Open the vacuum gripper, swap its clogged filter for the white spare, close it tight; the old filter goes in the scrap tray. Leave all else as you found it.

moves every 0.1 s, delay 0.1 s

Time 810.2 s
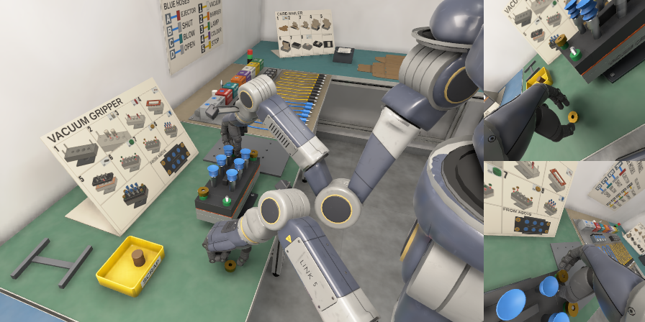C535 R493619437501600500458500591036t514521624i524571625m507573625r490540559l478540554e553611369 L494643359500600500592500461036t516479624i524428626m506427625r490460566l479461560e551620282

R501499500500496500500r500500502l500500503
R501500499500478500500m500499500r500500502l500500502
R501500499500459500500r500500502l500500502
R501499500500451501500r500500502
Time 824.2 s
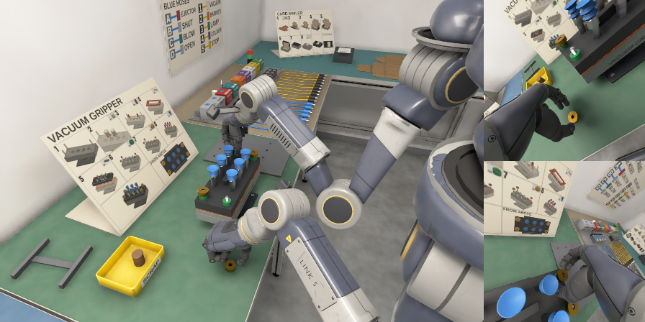C535 R494619436500600500458500591037t515522624i524573625m507573625r490541563l479539558e553611369 L494643359500600500592500461036t516479624i524428626m506427625r490460566l479461560e551620282

R501499500500454500500r500500502
R501499500500450500500e493498517
R501499500500449500500
R500499499499448501500
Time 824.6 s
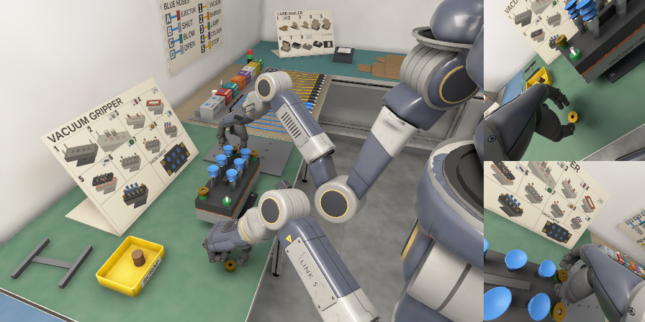C535 R494620436501600500413501550036t515522624i524572625m507572625r490540566l479539560e554612375 L494642359500600500592500461036t516479624i524428626m506427625r490460566l479461560e551620282

R500499499499448501500
R500499500500449501500
R501498500500461501500
R502498499500481500500
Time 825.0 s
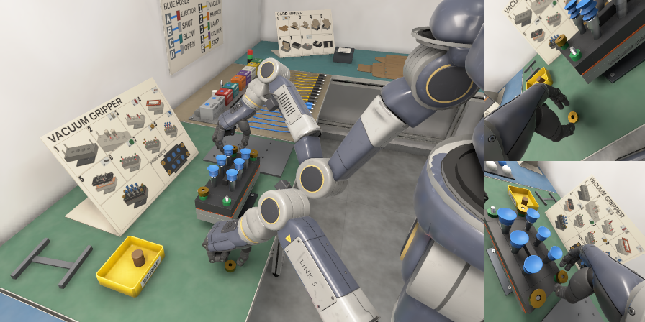C535 R494620436500600501404500473036t515522624i524572625m507572625r490540566l479539560e546607388 L494643359500600500592500461036t516479624i524428626m506427625r490460566l479461560e551620282

hold
hold
hold
hold
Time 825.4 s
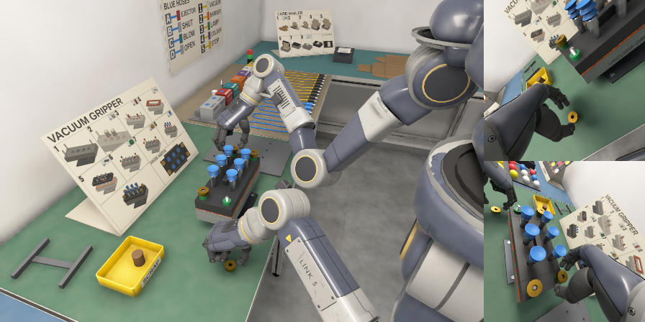C535 R494619436500600501410500457036t515522624i524572625m507572625r490540566l479539560e544605392 L494642359500600500592500461036t516479624i524428626m506427625r490460566l479461560e551620282

Rt500503500i500497500m500496500
Ri500496500m500495500
Rt500503500i500496500m500495500
Rt500503500i500496500m500495500
Ri500496500m500495500
